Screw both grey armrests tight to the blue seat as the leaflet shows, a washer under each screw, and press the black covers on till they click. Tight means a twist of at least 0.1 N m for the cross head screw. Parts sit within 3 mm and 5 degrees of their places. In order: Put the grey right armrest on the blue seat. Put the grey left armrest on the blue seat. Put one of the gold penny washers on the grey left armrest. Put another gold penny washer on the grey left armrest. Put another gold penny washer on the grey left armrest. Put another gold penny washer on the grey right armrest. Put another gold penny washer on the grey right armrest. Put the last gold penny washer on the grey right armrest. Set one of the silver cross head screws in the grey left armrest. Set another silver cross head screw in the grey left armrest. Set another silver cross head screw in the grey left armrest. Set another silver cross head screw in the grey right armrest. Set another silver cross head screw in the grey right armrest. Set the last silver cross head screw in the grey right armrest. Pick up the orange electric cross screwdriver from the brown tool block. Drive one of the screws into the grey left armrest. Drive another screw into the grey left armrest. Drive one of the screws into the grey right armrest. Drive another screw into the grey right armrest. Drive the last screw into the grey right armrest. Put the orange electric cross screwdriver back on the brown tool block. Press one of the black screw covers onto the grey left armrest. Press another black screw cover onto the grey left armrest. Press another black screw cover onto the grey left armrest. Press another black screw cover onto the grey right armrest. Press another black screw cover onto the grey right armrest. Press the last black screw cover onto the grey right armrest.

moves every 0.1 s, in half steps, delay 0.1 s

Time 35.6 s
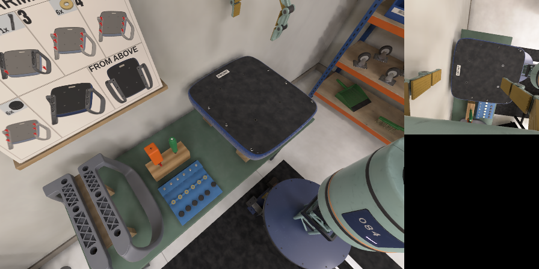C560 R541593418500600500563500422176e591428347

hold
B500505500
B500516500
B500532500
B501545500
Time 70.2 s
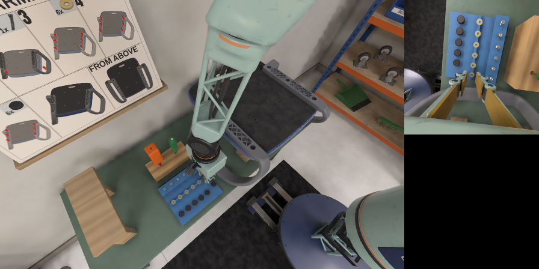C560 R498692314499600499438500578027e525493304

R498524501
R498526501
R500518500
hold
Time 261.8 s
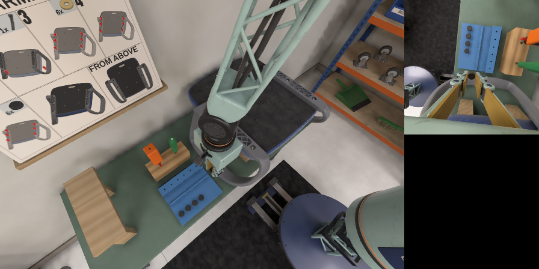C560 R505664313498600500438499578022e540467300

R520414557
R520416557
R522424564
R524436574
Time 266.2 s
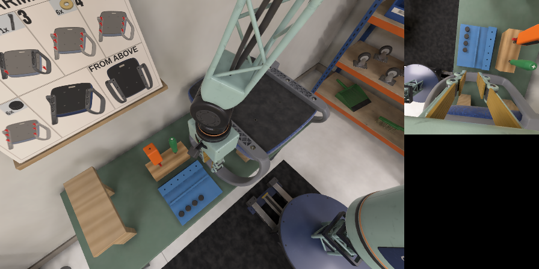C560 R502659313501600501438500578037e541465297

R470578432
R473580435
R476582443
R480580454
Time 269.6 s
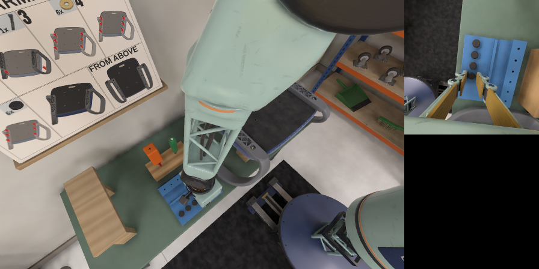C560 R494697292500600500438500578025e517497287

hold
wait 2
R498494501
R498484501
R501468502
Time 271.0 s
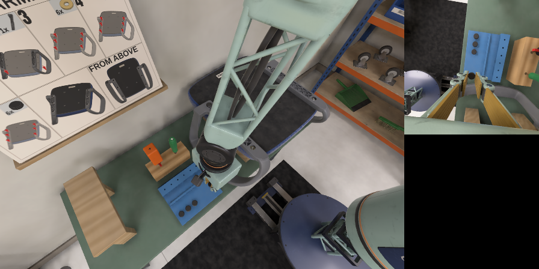C560 R505669301498600500438499578022e535470292

R550418536
R552418536
R553418538
R554422539
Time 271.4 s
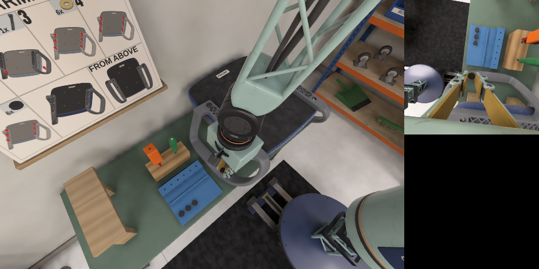C560 R516651308498600500438499578022e550454295

R559430542
R568452549
R576476552
R568500549
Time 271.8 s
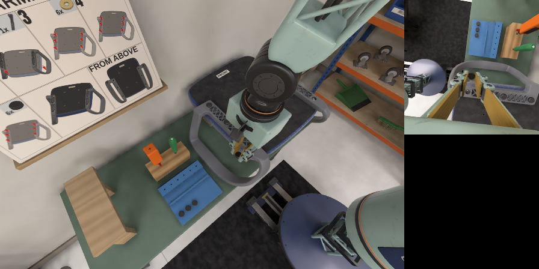C560 R528637317498600500438499578022e566442299

R556512541
R535524525
R518530513
R506522504
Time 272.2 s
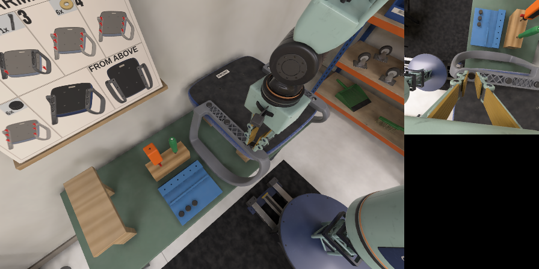C560 R540638326499600499438500578022e571441307

hold
hold
hold
R499506498
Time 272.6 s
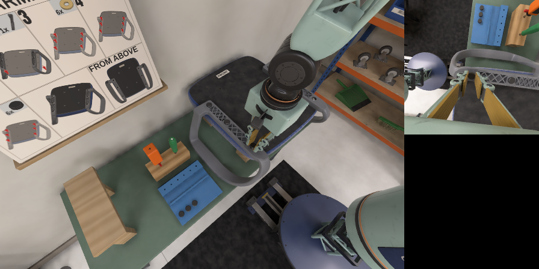C560 R541641326500600500438500578022e569443308

R501512497
R500512500
R500510500
R500508500
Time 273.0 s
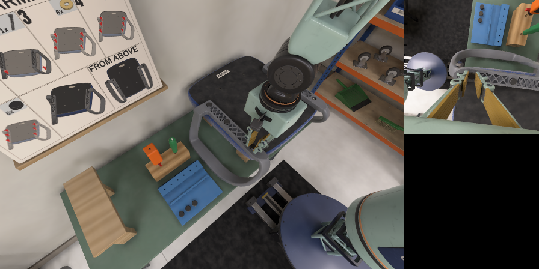C560 R541643326500600500438500578022e568445309

R500508500
R500510500
R497512499
R499514498
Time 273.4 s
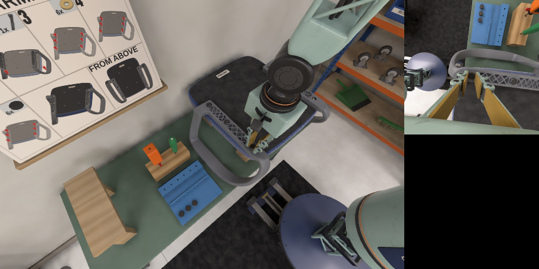C560 R541643326500600500438500578022e567445309

R499516498
hold
hold
R499508498
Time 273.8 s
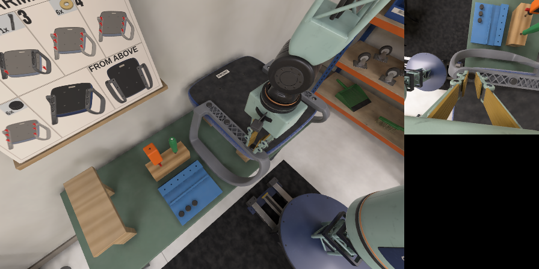C560 R541643326500600501438500578022e567445309

R499504498497500503515
R500502500502500499513
hold
hold
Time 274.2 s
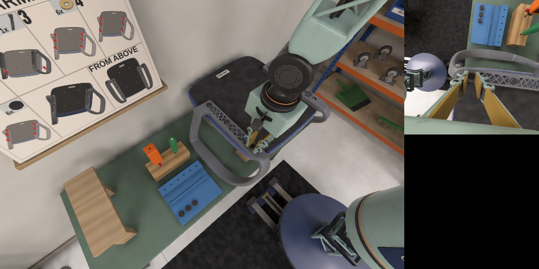C560 R541644326499600500438500578025e568445310

hold
hold
R497498499
R495482498
R488466492
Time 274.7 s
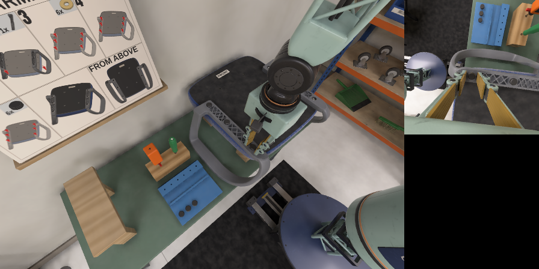C560 R541643326500600500437500578036e568445309

R472468478
R452482465
R433498453
R421510445
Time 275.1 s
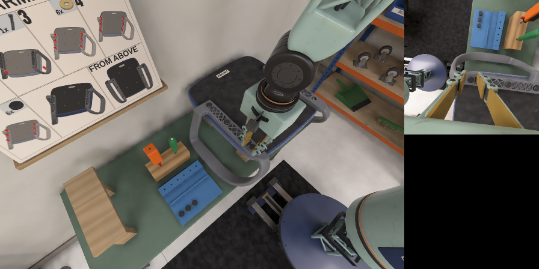C560 R535638322499600501438499578036e569442303

R421534445
R429558448
R433572453
R435578454497500503500
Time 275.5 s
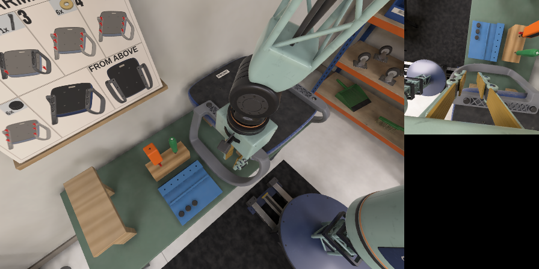C560 R519644310501600501438500578036e556449294

R437578458
R437576458
R439576457
R442576456
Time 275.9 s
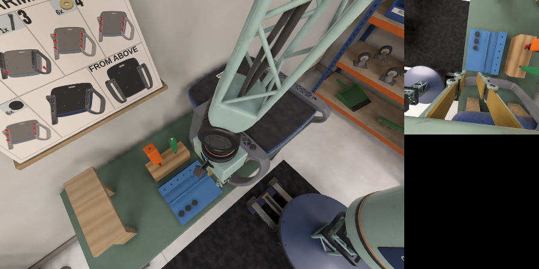C560 R506660301502600500438501578036e539464289

R440578454
R440578454
R446580461
R456578470
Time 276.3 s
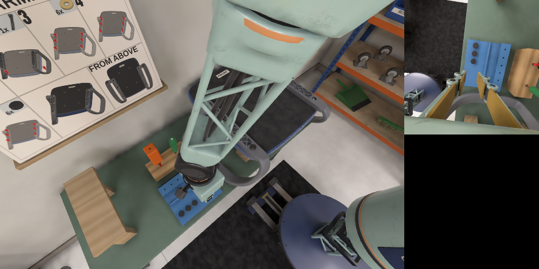C560 R493676291502600500438501578036e526479283

R474566482
R488552492
R497528497
R500510500
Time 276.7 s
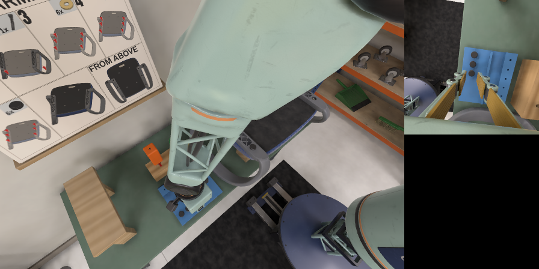C560 R487690287501600500437501578036e518493280

hold
hold
R502514499
R503524501
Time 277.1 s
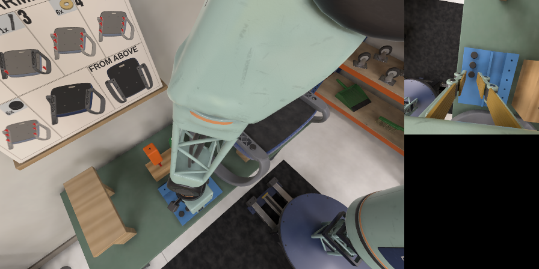C560 R487692287500600500438500578036e517493281

R503526501
R502518499
R500510500
hold
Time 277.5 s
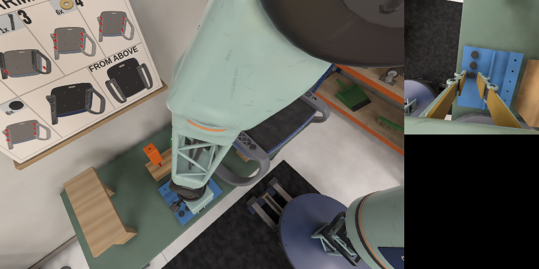C560 R487696287500600500438500578036e516497281

hold
hold
R500500500500500500478
hold
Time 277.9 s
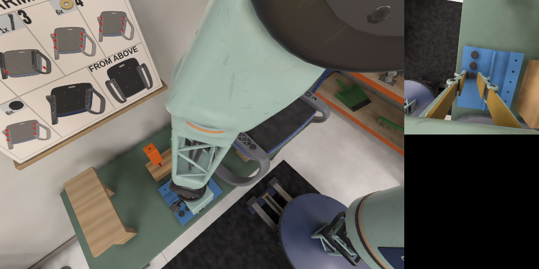C560 R487697287500600500438500578036e515498281

hold
hold
hold
hold
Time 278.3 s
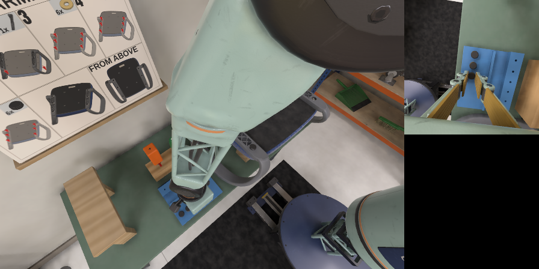C560 R487697287500600500438500578022e515498281

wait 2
R500494500
R500484500
R501466502
R505448509
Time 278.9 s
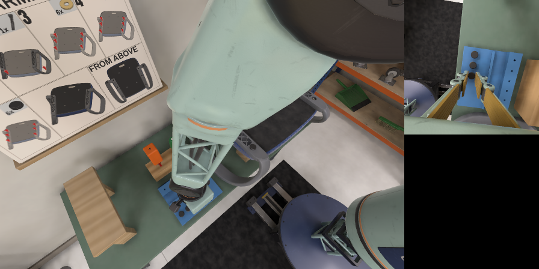C560 R487694287499600500438500578022e516496281

R518432530
R527424549
R537420563
R540418566
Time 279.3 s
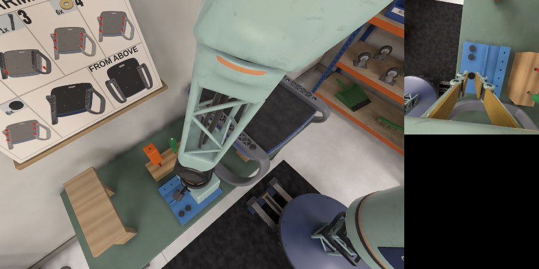C560 R491680294498600500437499578022e524484285

R542418565
R540420566
R541420568
R541420568
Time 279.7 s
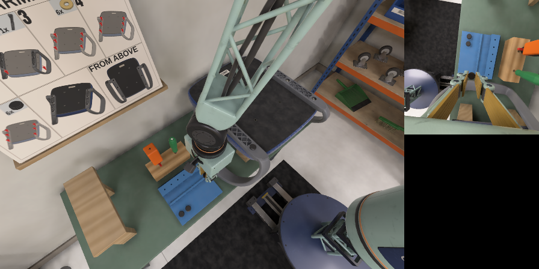C560 R500662308498600499437499578022e537468294

R543418567
R542422570
R546428575
R550438580
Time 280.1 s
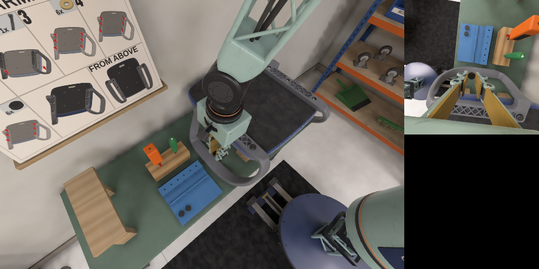C560 R509645323498600499437499578022e552455301

R552452587
R556466592
R558484596
R559494598
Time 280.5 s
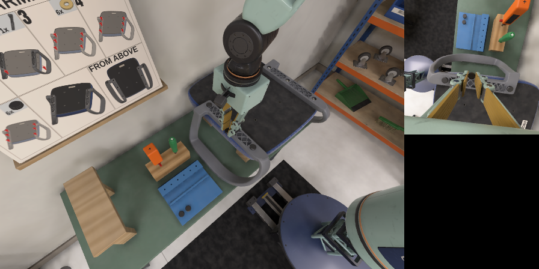C560 R520636341499600499437500578022e566447311

R559502599
R559504599
R559504599
R559502599
